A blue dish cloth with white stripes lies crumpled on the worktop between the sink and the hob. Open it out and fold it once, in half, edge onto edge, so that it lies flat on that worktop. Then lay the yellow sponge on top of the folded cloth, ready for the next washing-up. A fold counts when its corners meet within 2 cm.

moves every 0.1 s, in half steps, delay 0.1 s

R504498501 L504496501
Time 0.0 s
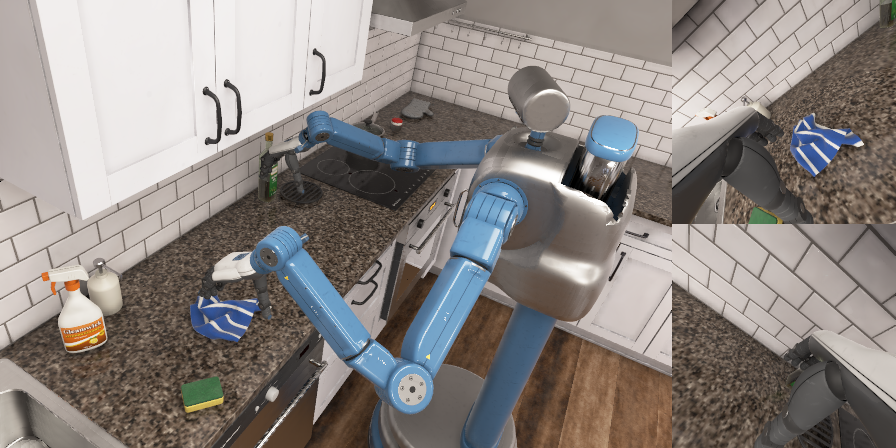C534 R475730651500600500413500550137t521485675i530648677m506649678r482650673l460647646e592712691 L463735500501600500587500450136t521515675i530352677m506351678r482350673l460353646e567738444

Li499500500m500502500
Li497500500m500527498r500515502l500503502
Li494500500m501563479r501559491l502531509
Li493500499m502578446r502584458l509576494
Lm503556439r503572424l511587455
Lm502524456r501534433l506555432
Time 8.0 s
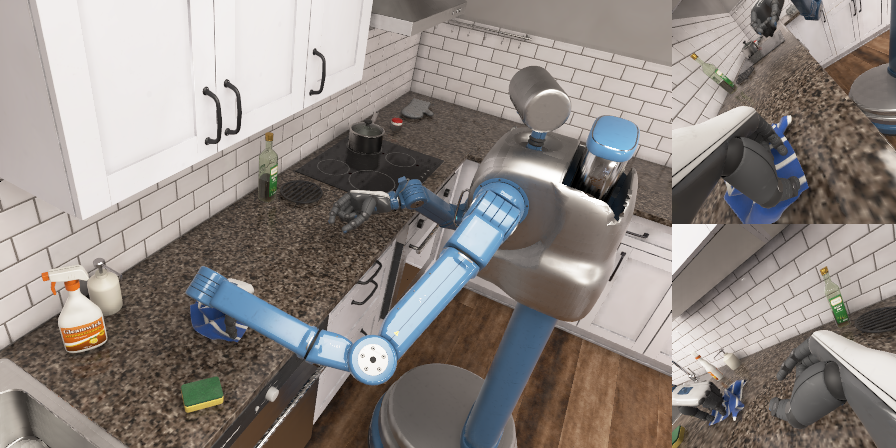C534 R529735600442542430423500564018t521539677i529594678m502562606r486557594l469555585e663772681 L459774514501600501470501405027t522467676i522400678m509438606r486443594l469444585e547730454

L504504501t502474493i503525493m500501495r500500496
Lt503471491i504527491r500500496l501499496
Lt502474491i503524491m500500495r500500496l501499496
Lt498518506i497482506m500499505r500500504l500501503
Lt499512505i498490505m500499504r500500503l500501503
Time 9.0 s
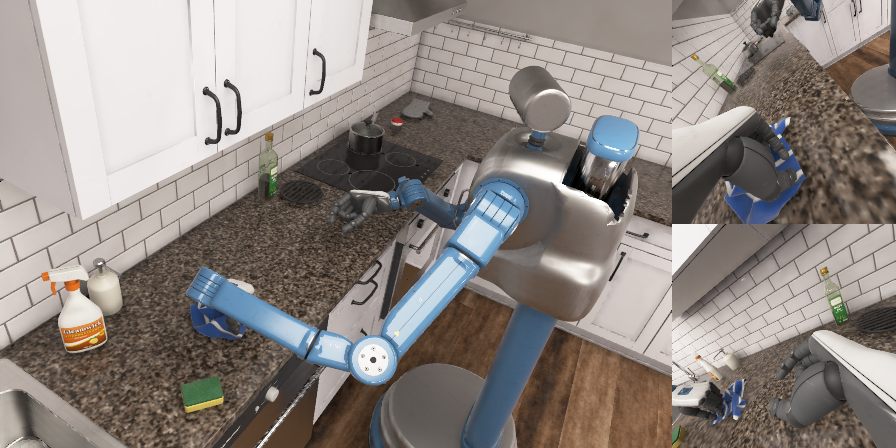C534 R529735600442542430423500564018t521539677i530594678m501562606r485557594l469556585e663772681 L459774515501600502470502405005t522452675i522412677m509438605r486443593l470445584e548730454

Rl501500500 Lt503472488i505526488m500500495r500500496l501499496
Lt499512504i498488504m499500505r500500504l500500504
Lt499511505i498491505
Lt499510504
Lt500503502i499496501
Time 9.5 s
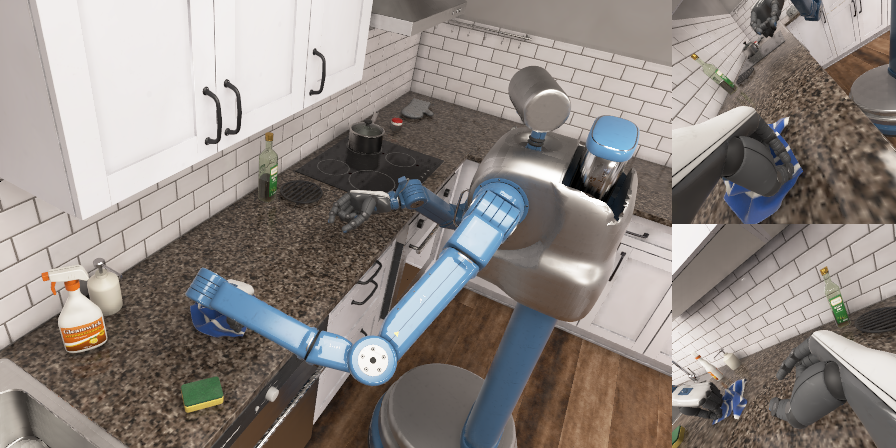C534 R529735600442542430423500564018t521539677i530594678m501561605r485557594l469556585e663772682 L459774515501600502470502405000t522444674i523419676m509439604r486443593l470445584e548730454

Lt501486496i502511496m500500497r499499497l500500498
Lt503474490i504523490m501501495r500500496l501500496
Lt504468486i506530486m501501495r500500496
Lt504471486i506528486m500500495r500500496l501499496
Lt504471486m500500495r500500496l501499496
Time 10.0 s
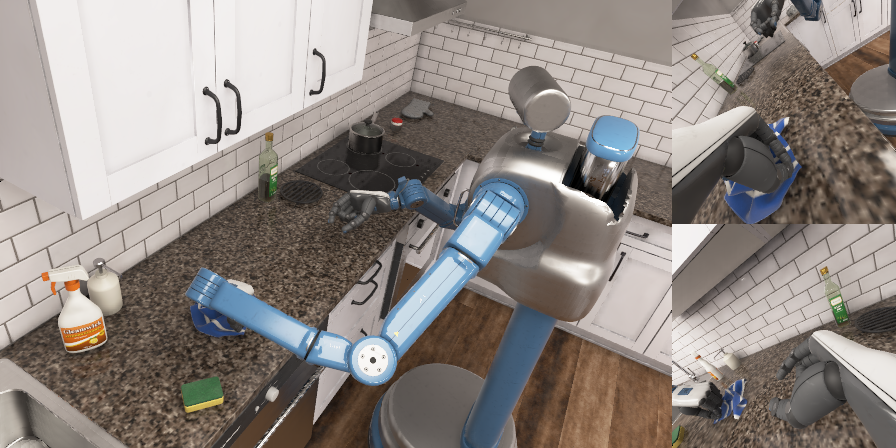C534 R529735600442542430423500564018t521539677i530594678m501561605r485557594l469556585e663772681 L459774514501600502470502405000t522439674i524424675m509439602r486443590l470444581e548730454

Lt504471486r500500496
Lm500500496r500499496l500499497
Lt504471486i506528486m500500496r500499496l500499497
Lm500500496r499499496l500499497
Lm500500496r499499497l500499497
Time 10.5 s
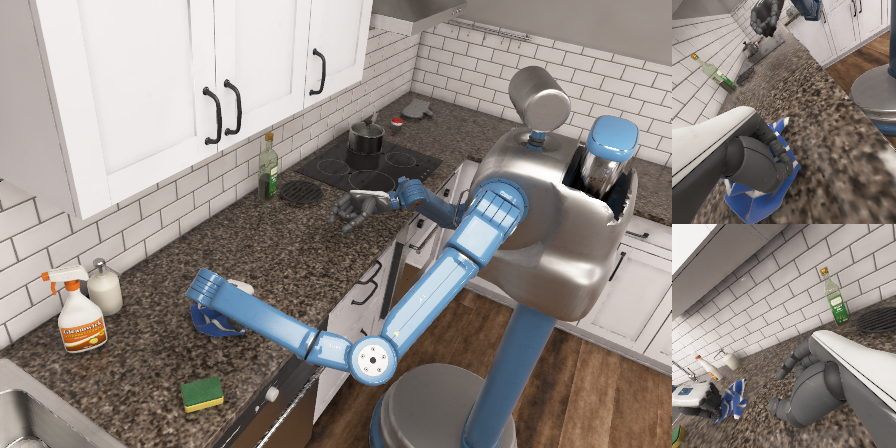C534 R529735600442542430423500564018t521539677i530594678m501561605r485557594l469556585e663772682 L459775514501600502470502405000t522438673i524424675m509438595r486442584l470443576e548730454

Lm500499496r499499497
Lr500498498l500499498
Rr499500500 Lm500498498
Lm500499498r500498499l500499499
L502494502r499498499
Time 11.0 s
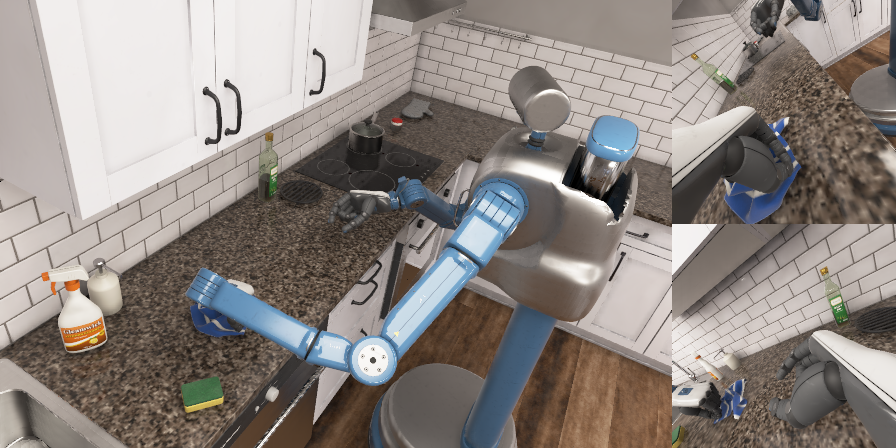C534 R529735600442542430423500564018t521539677i530594678m501561605r485557594l469556585e663772682 L459775514501600502470502405000t522438673i524424675m509437590r486441580l469441573e548730454

L502488502
L504480501
L504476501t504471487
L505476503500498500500t502484493i503517492m500500503r500501502l501501502
L503480506500496500500t501509500i500494500m499502510r500502505l501503507
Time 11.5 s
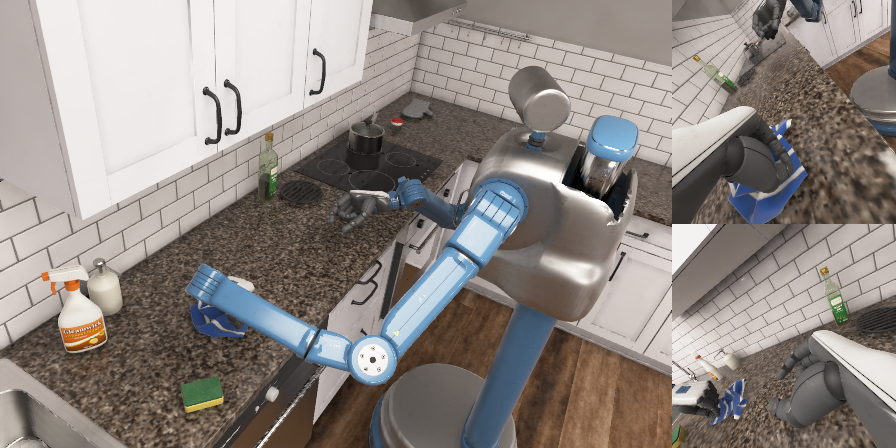C534 R529735600442542430423500564018t521539677i530595678m501561605r484557594l469556585e663772682 L459771515501600502471502404000t522438674i524424675m509436589r485439579l469440572e547729453

L504488509500496500500t500526503i498479503m499500510r500503511l502505509
L505494513500496500500t500527503i498477503m499501512r500502507l501503509
L505496515502496500500
L505496513502494502500m500501505r500500503
L505496513m500500502l501500502
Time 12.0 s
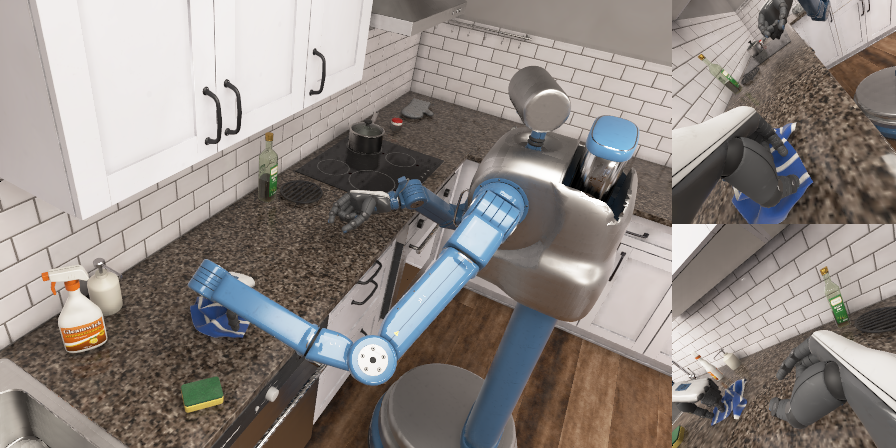C534 R529735600442542430423500564018t521539677i530595678m501561605r484557594l469556585e663772682 L459769518501600502474503403024t522465676i522401678m509438604r486442589l469445583e547730454

L507496513500496500500r500500503
L505496515500494500500r500500503
L505496515502494500500
L505496513502496500500
L504494511502496500500
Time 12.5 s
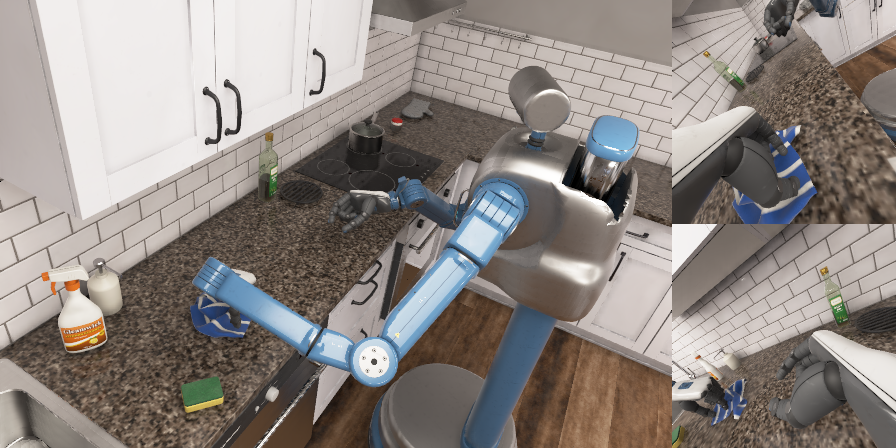C534 R529735600442542430423500564018t521539677i530595678m501561605r484557594l469556585e663772682 L460769521501600503479503402026t522467676i522400678m509438605r486443594l470445585e548731454

L504496509
L503496506500498502500
hold
hold
hold
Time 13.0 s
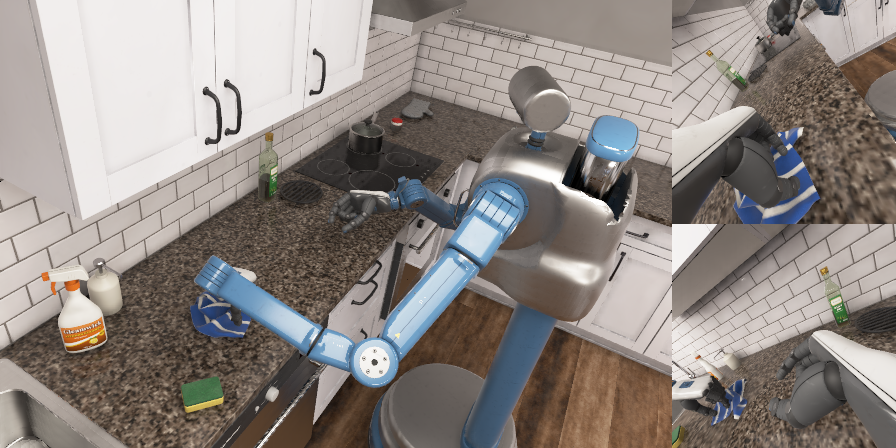C534 R529735600442542430423500564018t521539677i530595678m501561605r484557594l469556585e663772682 L460769523501600504481504402026t522467676i522400678m509438605r486443594l470445585e549732454

L504504499500496500500
L504512499498492500500
L504522499498492500500
L504524499498494500500
L504522499
L502516500
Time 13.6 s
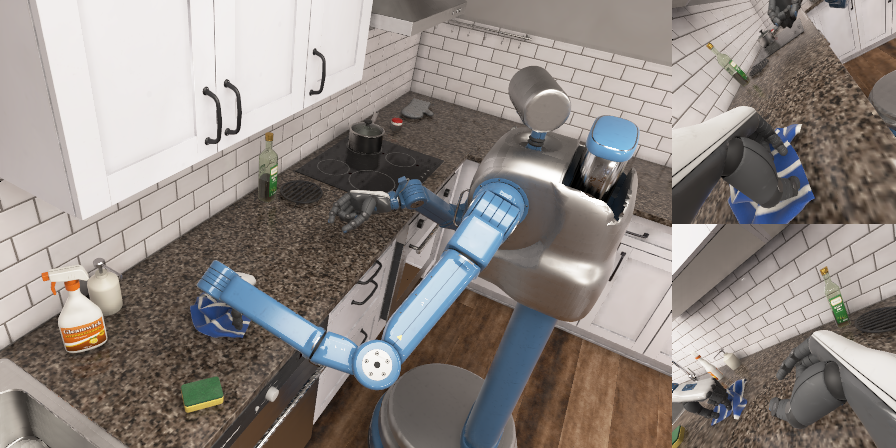C534 R529735600442542430423500564018t521539677i530595678m501561605r484557594l469556585e663772682 L460773522501600503486503401026t522467676i522400678m509438605r486443594l470445585e551733454

Rr501500500 Lt499501500
hold
Lt499501501
Lt499501501i499501500
Lt499495500i500506499m500500499r500500499l500499499
Lt501485497i502517496m500500496r500500496l501499497
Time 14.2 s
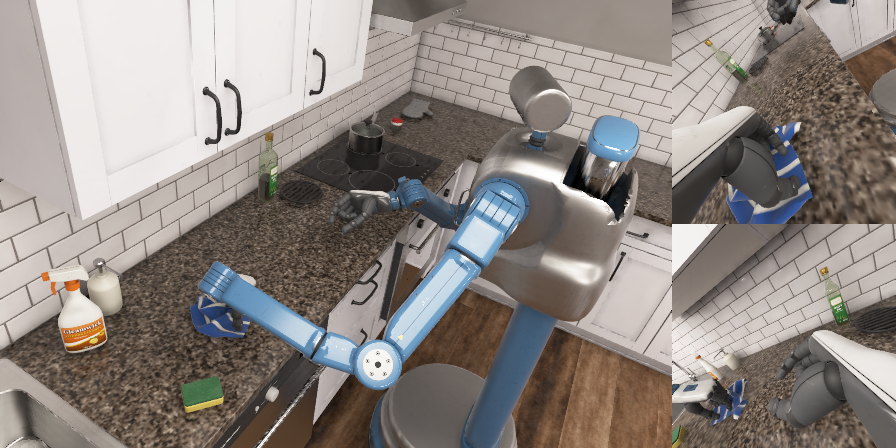C534 R529735600442542430423500564018t521539677i530595678m501561605r485557594l469556585e663772681 L460774522500600501486501401025t522465676i522400678m509438605r486443594l470445585e551733454

Lt502474493i504527492m500500495l501500496
L505510503t503465488i505533488m500500495r500500496l501499496
Lt502474491i503524491m500500496r500500496l501499496
R504496501 Li502516495m500500496r500499496l501499496
Lt501485495i502514496m500500496r500499496
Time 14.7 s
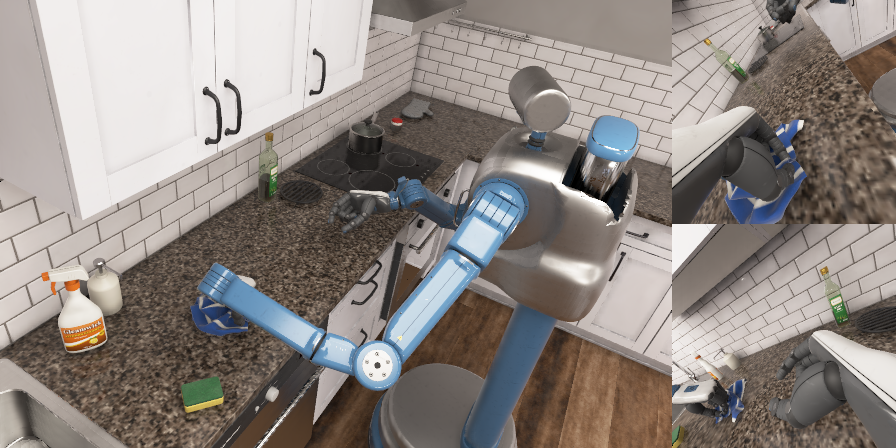C534 R529735600442542430423500564018t521539677i530595678m501561605r485557594l469556585e663772681 L460775522500600502486502401000t523444671i525424672m509438599r486443588l470444580e551734454

Lt501488497i502511497m500500496r500499496l500499497
Lt500493499i500506499m500500496r500499496l500499497
Lt500497501i500502501m500500496r500499496l500499497
Lt499500501i499500501m500500496r499499496l500499497
Lt500502502i500498502m500499497r499499497
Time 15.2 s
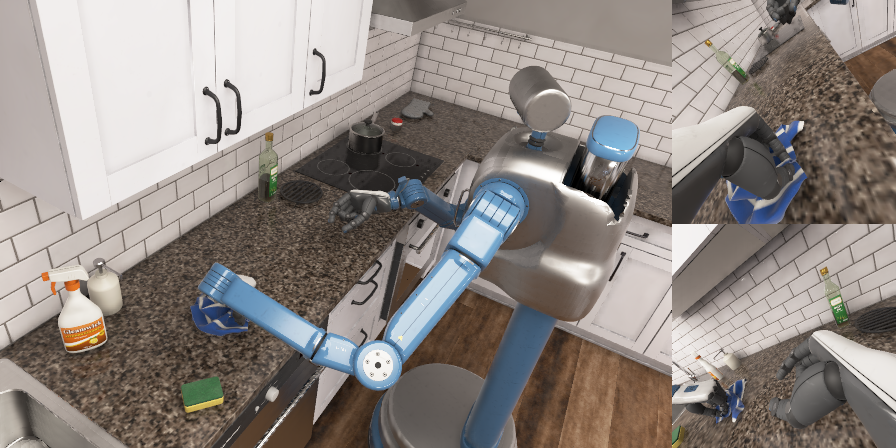C534 R529735600442542430423500564018t521539677i530595678m501561605r485557594l469556585e663772681 L460775522500600502486502401000t523444673i524423674m509438593r486442583l470442575e551734454

Lt499503502m500498498r499498499l500499499
Rr499500500 Lt500499500i500502500m500499502r500499502l501500502
Lt501486495i502515494m500500504r500500503l501501503
Lt503473488i505528487m500501503r500500502l501501502
Lt503470487i506530486m500500499r500499499l500500499
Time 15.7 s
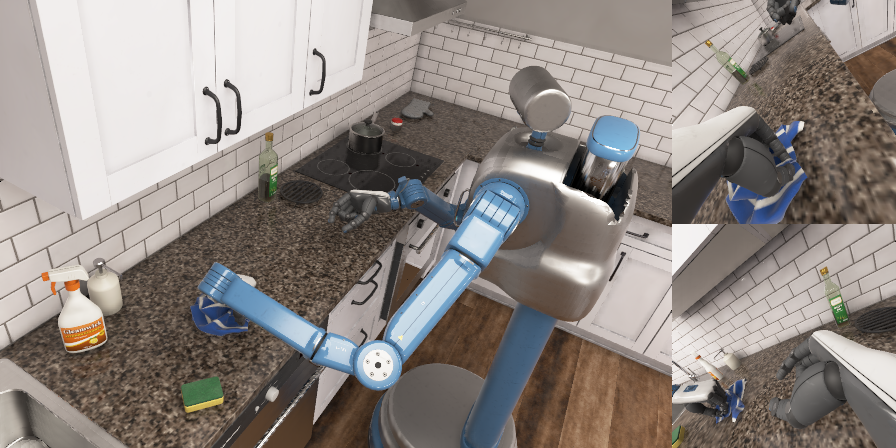C534 R529735600442542430423500564018t521539677i530595678m501561605r484557594l469556585e663772681 L460774522500600502486502401000t523444674i524422676m509436591r486440581l469441574e551734454

Lr500499497l500499498
Lt503470487m500499497r500499497l500499498
L502506500t503469486i506531485
L502500500
L504490501t503468486m500500499
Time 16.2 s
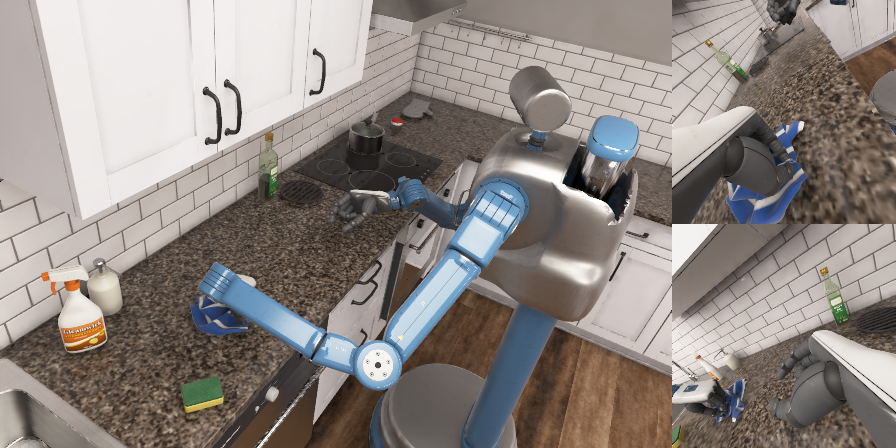C534 R529735600442542430423500564018t521539677i530595678m501561605r484557594l469556585e663772681 L460774522501600502486502401000t522443674i523423676m509436590r486440580l469441573e551734454

L504474501r499499499
L507454503502498500500i506532484
L509436504502494500500
L511424506502492500500
L514412508504490499500
